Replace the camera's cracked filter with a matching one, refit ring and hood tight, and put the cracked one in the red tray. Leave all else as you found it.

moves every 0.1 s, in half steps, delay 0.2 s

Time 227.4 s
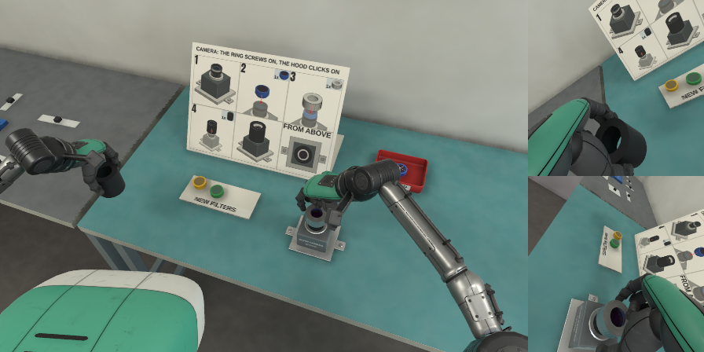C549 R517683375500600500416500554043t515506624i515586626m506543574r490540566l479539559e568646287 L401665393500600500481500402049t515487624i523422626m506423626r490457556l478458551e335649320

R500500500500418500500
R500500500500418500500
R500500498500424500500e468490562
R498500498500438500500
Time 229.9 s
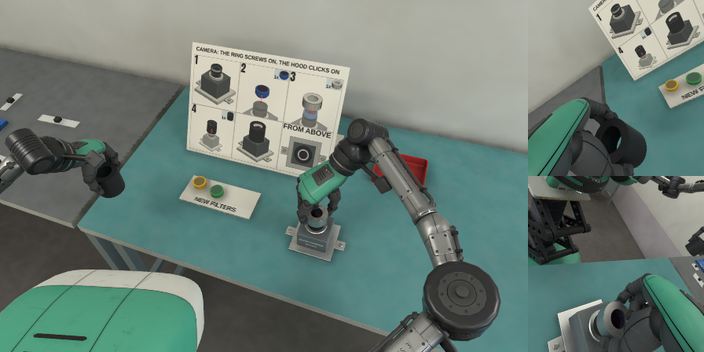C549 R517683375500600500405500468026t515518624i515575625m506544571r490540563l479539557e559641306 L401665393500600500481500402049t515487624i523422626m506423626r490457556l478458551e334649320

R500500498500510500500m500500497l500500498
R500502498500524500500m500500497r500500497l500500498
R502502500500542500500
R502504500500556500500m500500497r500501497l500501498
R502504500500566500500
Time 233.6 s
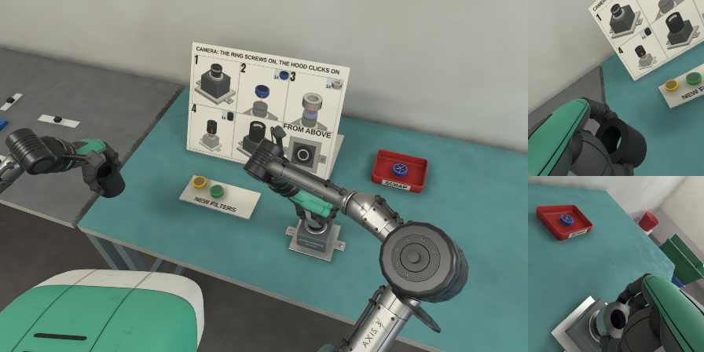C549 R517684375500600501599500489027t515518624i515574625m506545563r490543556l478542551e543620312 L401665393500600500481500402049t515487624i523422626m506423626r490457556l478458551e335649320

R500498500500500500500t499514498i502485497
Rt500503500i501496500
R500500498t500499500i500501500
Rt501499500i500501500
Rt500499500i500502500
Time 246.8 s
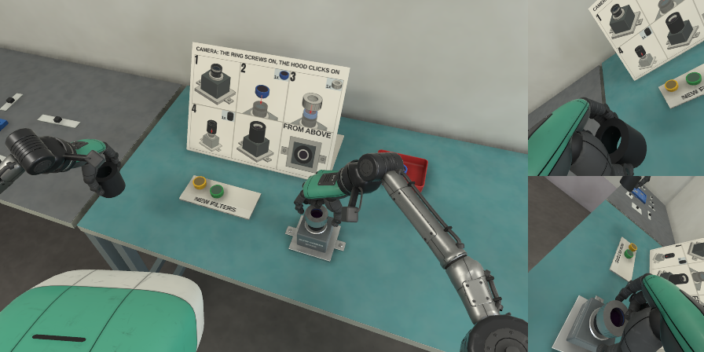C549 R517683374501600500406501533043t515507624i515587626m506543574r490540566l478539559e566640291 L401665393500600500481500402049t515487624i523422626m506423626r490457556l478458551e334649320

R498500500500418500500
R498500500498434500500
R500498500498454500500
R500498500500476500500
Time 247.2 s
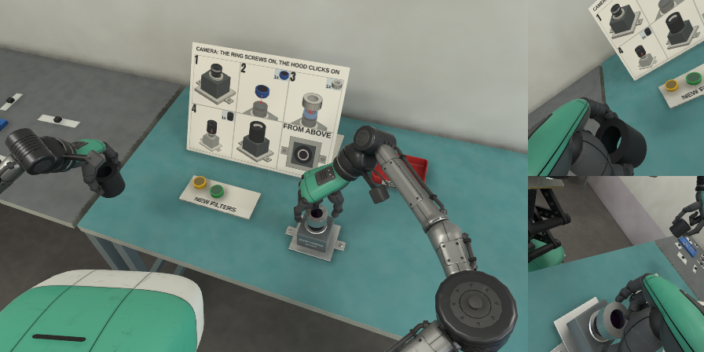C549 R517683374500600500402500478043t515507624i515587626m506543574r490540566l478539559e559636303 L401665393500600500481500402049t515487624i523422626m506423626r490457556l478458551e334649320

hold
hold
hold
Rt500501500
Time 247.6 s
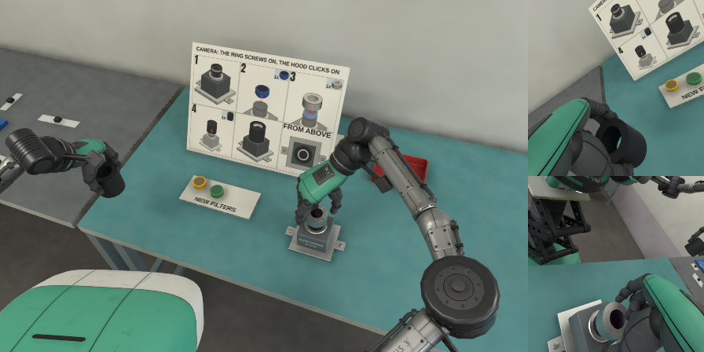C549 R517683374500600500405500468043t515507624i515587626m506543574r490540566l478539559e557635306 L401665393500600500481500402049t515487624i523422626m506423626r490457556l478458551e334649320

Rt500505500i500497500
hold
Ri500496500
Rt500504500i500496500
Ri500496500
Rt500503500i500496500
Rt500503500i500495500
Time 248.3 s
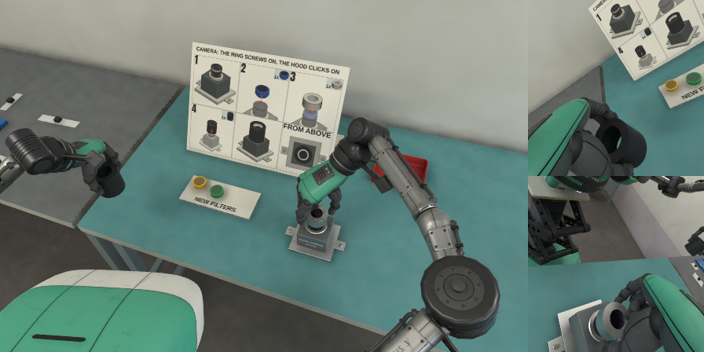C549 R517683375500600500405500468033t515514624i515581626m506543574r490540566l478539559e557635306 L401665393500600500481500402049t515487624i523422626m506423626r490457556l478458551e334649320

Rt500504500i500495500
Ri500494500
Rt501500500i500499500
Rt501506499i501493499m500500499
Rt502515498i502485497m500500497r500500497l501500498
Rt502522496i503477495
Rm500500497r500500497l501500497
Rt502522495i502477494m500500497r500500497
R500500498500504500500m500500497l500500498
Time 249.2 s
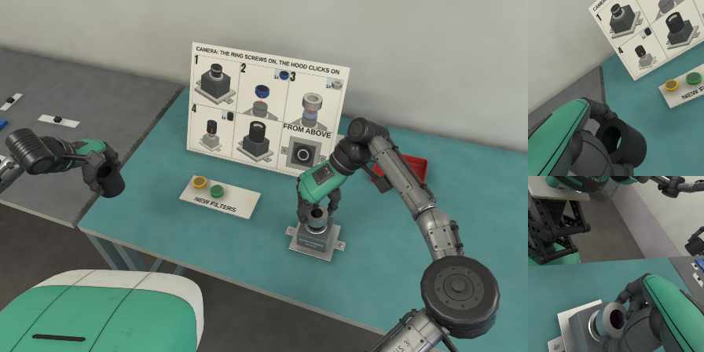C549 R517683375500600500405500468026t515518624i516575626m506543571r490540563l479539557e557635306 L401665393500600500481500402049t515487624i523422626m506423626r490457556l478458551e334649320

R502502498500516500500m500500497r500500497l500500498
R502502500500532500500
R502504500500550500500m500500497r500501497l500501498
R502504500500562500500
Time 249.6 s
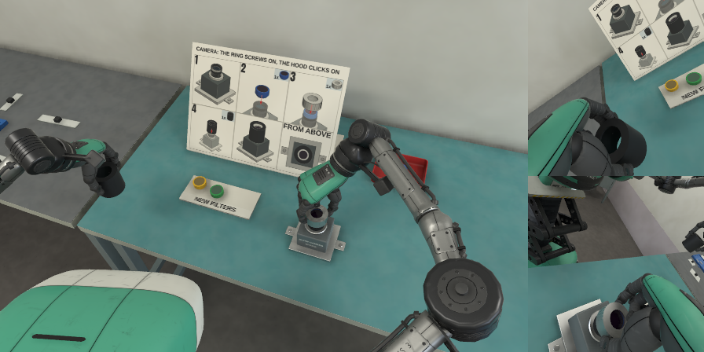C549 R517683374500600500402500478026t515518624i515575625m507543567r490540560l479539555e559636303 L401665393500600500481500402049t515487624i523422626m506423626r490457556l478458551e334649320

R502504500500568500500m500500497r500501498l500501498
R502502500500568500500
R502502500500570500500m500501498r500501498l500501498
R502504500500570500500
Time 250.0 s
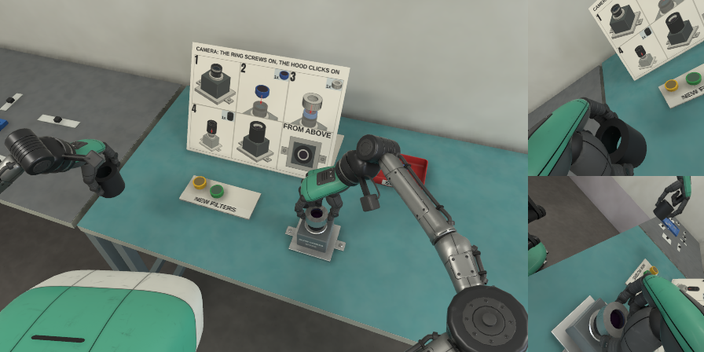C549 R517683374501600500402501522026t515519624i515576625m507543564r490541557l479541553e564638293 L401665393500600500481500402049t515487624i523422626m506423626r490457556l478458551e334649320

R502504500500570500500
R502504498502568500500
R502502500502568500500
R502504500500570500500
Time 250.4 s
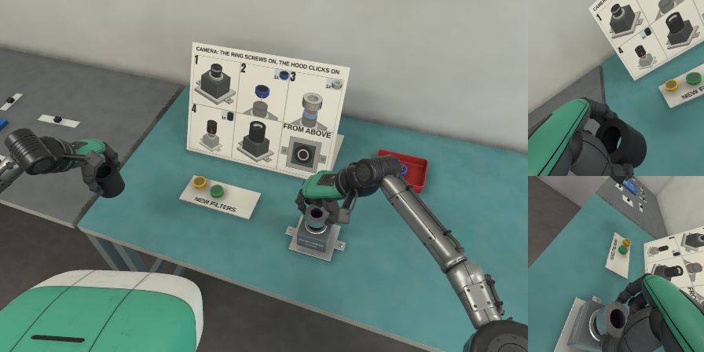C549 R517683375500600500424500564026t515519624i515576625m507544563r490542556l478542551e568643284 L401665393500600500481500402049t515487624i523422626m506423626r490457556l478458551e334649320

R502504500500570500500
R502504498500570500500
R502504498500570498500t500520496r499501500
R502504500498570498500
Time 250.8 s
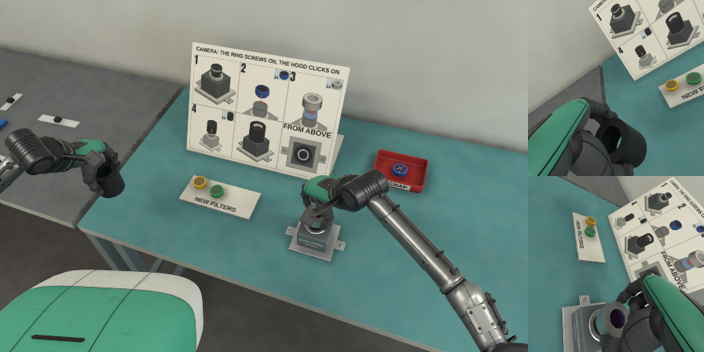C549 R517683375499600500462500592026t515519624i515576625m507544563r490542556l478542551e570645280 L401665393500600500481500402049t515487624i523422626m506423626r490457556l478458551e334649320

R504502498498568498500
R504504498500568500500 Li498523494m500518495
R504504498500570498500
R504504498500570498500
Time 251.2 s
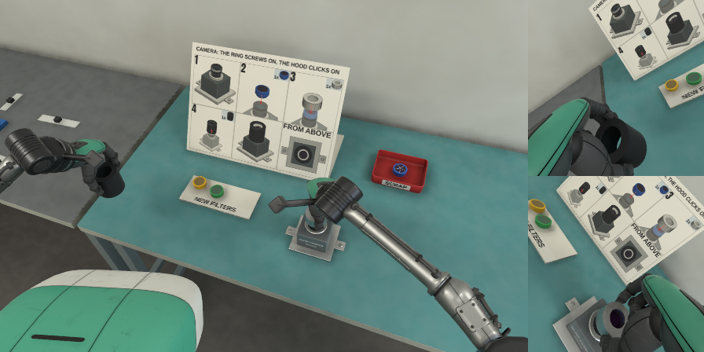C549 R517683375499600500508500600026t515519624i515576625m507544563r490543556l478542551e567638282 L401665393500600500481500402049t515487624i524422626m506423626r490457556l478458551e334649320

R504504498498570498500
R504504498498570500500
R504504498498570498500
R502504498498570498500
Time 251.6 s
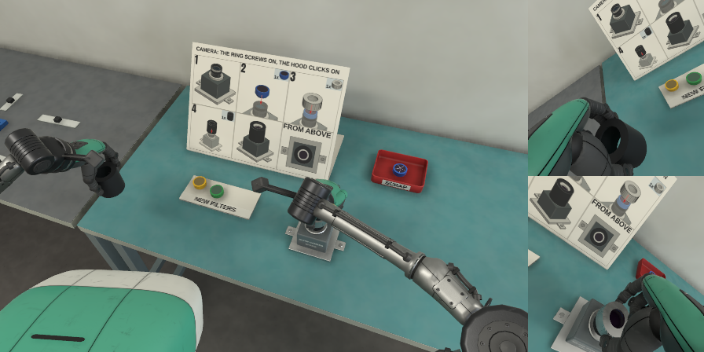C549 R517683375499600500553500585026t516519624i515575625m507544563r490543556l478542551e560625288 L401665393500600500481500402049t514487624i524422625m506423626r490457556l478458551e334649320

R502504496498570498500
R504504496498570498500
R504504496498570498500
R502504496498570500500
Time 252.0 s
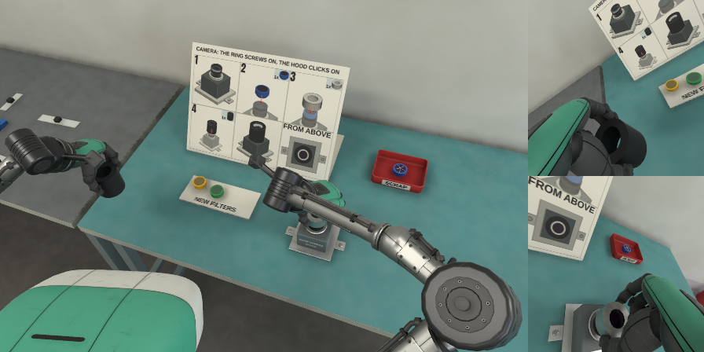C549 R517683375499600501586500551026t516518624i515575625m507544563r490543556l478542551e549615297 L401665393500600500481500402049t514487624i524422625m506423626r490457556l478458551e334649320

R502504496498570500500t499522495
R502504496498566498500
R502502496498554498500 Lt505458487
R502504496498538500500
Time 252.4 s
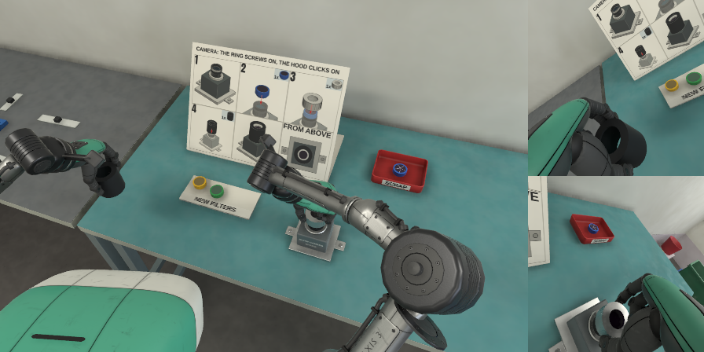C549 R517683375500600501600500507027t516518624i515575625m507544563r490543556l478542551e540612306 L401665393500600500481500402049t514487624i524422625m506423626r490457556l478458551e334649320

R502504496498520500500
hold
hold
R500500498500500500500t500515498i502486498
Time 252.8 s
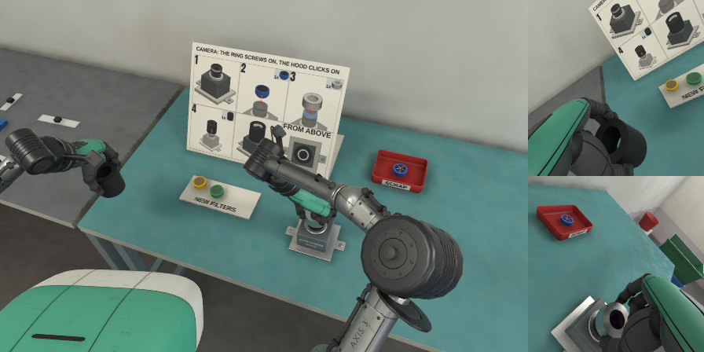C549 R517683375500600501599500489027t515518624i515574625m507544563r490543556l478542551e537612309 L401665393500600500481500402049t515487624i524422625m506423626r490457556l478458551e334649320

Rt500503500i500497500
Rt500499500i500501500
Rt500499500i500501500
R500500500t500499500i500502500
Rt500498500i500502500
Rt500494500i500507500m500499503r500499502l500499501
Rt500491500i500509500m500500506r500499504l500499504
Rt500493500m500499507l500499503
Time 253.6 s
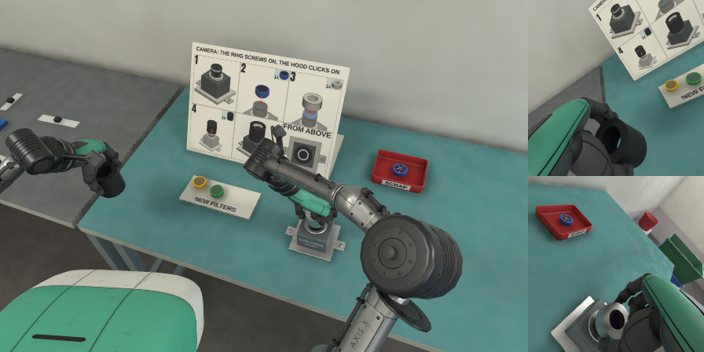C549 R517683375500600501599500489032t515514624i515578625m507544563r490543556l478541551e536612309 L401665393500600500481500402049t515487624i524422625m506423626r490457556l478458551e334649320

Rt500497500m500500506r500499506l501499505
Rm500500505l501499504
Rr500499505l501499504
R500500498500496500500m500500502r500500502
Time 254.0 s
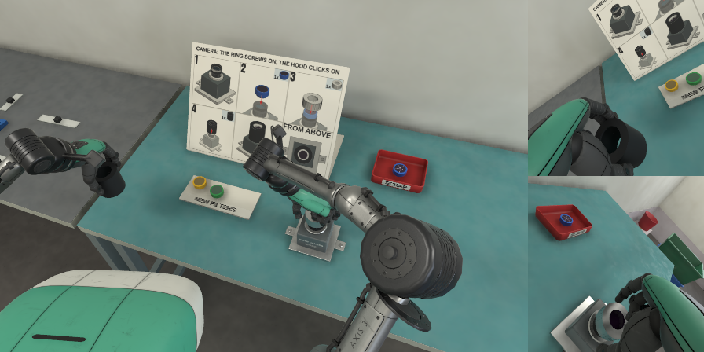C549 R517683375500600501599500489043t515507624i515586625m507543571r490541562l478540556e536611309 L401665393500600500481500402049t515487624i524422625m506423626r490457556l478458551e334649320

R500502496498480500500r500500502e526518495
R502502496498460500500l500500501e551536489
R504502496500440500500e566540473
R502498498500424500500
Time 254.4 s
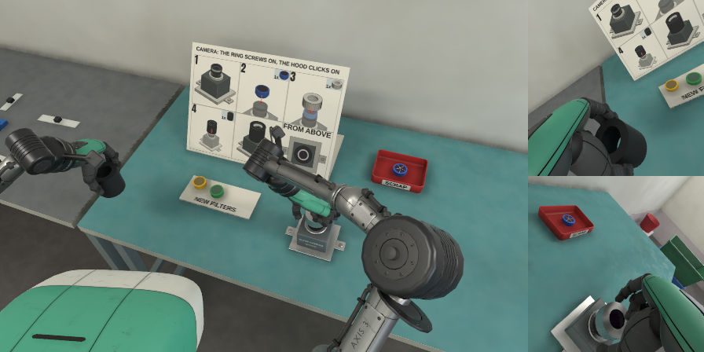C549 R517683375500600500600500498043t515507625i515586625m507543574r490541566l479539559e541615308 L401665393500600500481500402049t515487624i524422625m506423626r490457556l478458551e334649320

R500496498500416500500 Lt506458487i497523494
R498498498500414500500
R500500498502414500500
R500500500502414500500
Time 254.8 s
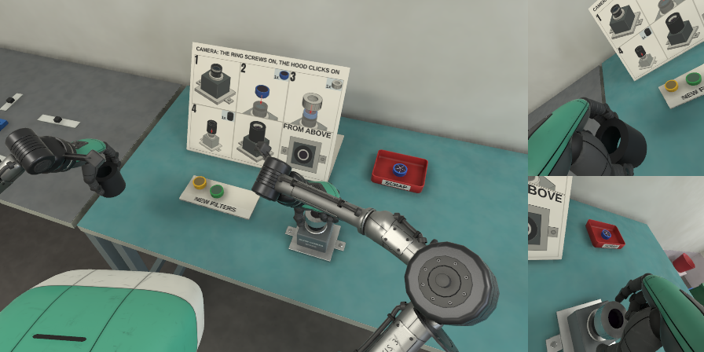C549 R517683374500600499588500548043t515507625i515586625m507543574r490541566l479539560e553621298 L401665393500600500481500402049t516487624i524422625m506424626r490457556l478458551e334649320

R502500500500414500500
R500500500500414500500
R500500498500416500500
R500500498500416502500 Lt502458487
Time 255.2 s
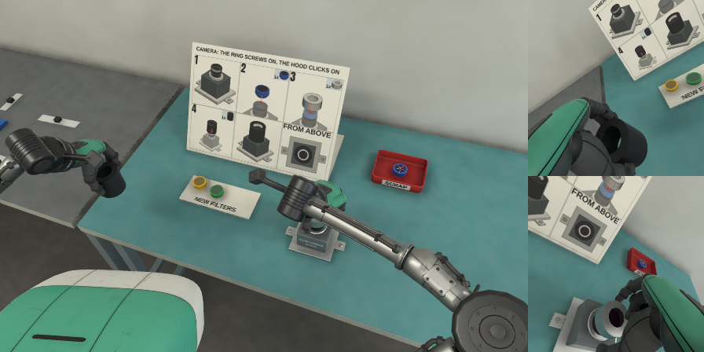C549 R517683375500600500545500589043t515507625i515586625m507543574r490541566l479539560e564633287 L401665393500600500481500402049t517487624i523422625m506424626r490457556l478458551e334649320

R502500500500414502500
R502500500500414500500
R500498500500414500500
R498498500500414500500
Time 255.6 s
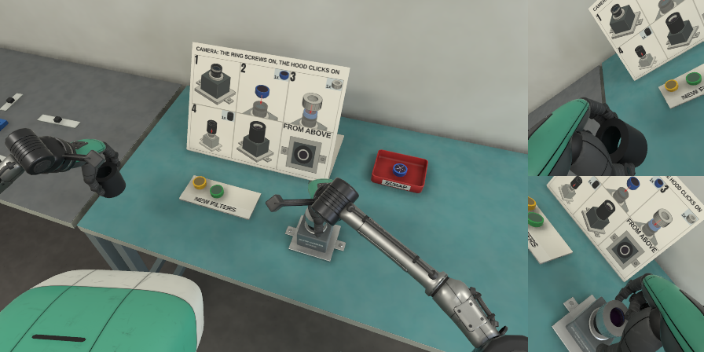C549 R517684374500600500488500599043t515507625i515586625m507543574r490541566l479539560e570645281 L401665393500600500481500402049t516487624i523422625m506424626r490457556l478458551e334649320

R500498500500414502500e498502516
R500498498500414500500
R502500500500414500500
R500498500500412500500
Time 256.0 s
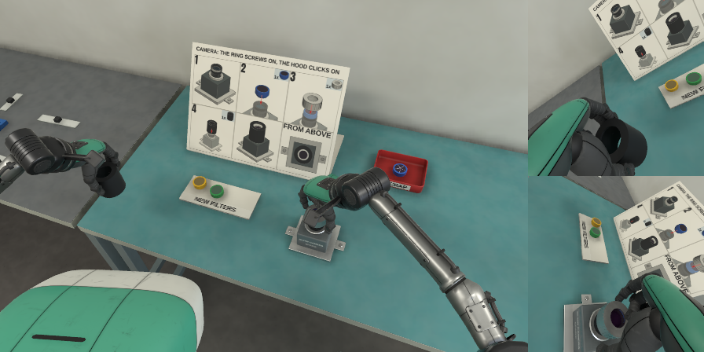C549 R517683374500600499435500576043t515507625i515586625m507543574r490541566l479539560e569645283 L401665393500600500481500402049t516487624i523422625m506424626r490457556l478458551e334649320

R500500500500412502500 Lt501458487
R498498500500414502500
R500498500500414500500
R500498500500418500500
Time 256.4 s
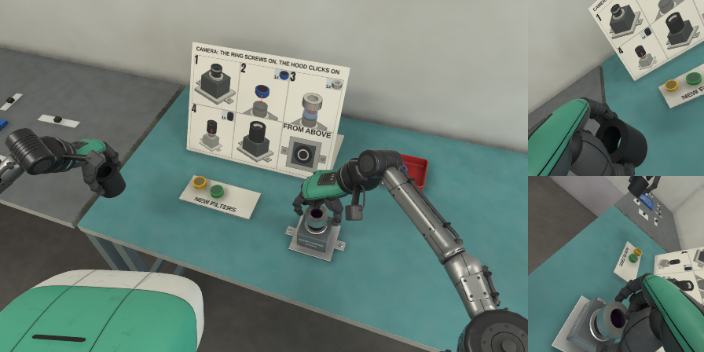C549 R517683374500600500403500525043t515507625i515586625m507543574r490541566l479539560e565639294 L401665393500600500481500402049t515487624i523422625m506424626r490457556l478458551e334649320

R500500500500434500500
R498500500500454500500
R500500498500476500500
hold
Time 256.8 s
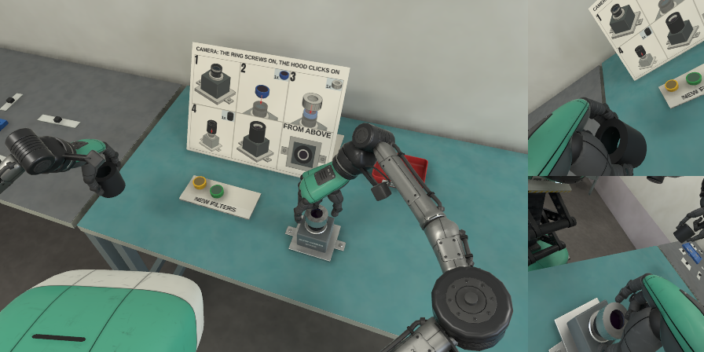C549 R517683374500600500403500475043t515507625i515586625m507543574r490541566l479539560e558636305 L401665394500600500481500402049t514487624i523422625m506423626r490457556l478458551e334649320

hold
R500500500
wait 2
Rt500503500i500496500
Rt500504500i500495500 Lt505458487i498523495m500519494
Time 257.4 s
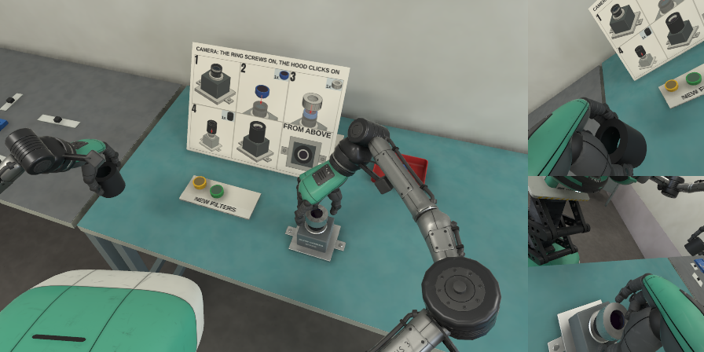C549 R517683374500600500405500469043t515507625i515586625m507543574r490541566l479539560e558636306 L401665393500600500481500402049t514487624i523422625m506423626r490457556l478458551e334649320

Ri500495500
Rt500504500i500495500
Ri500495500
Rt500503500i500495500
Rt500503500i500495500
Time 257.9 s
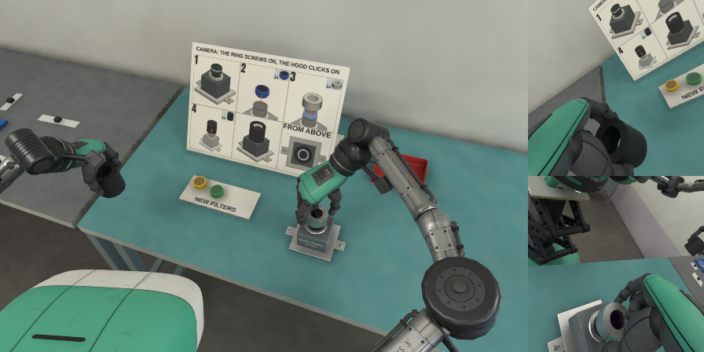C549 R517683374500600500405500469035t515512625i515580625m507543574r490541566l479539560e558636306 L401665393500600500481500402049t515487624i524422625m506423626r490457556l478458551e334649320

Rt500504500i500495500
Rt500504500i500501500
Rt500500499
Rt500506499i500493499r500500499l500500499
Rt501514498i501484497m500500497r500500497l500500497
Rt501522496i502477495l501500497
Rm500500497r500500497
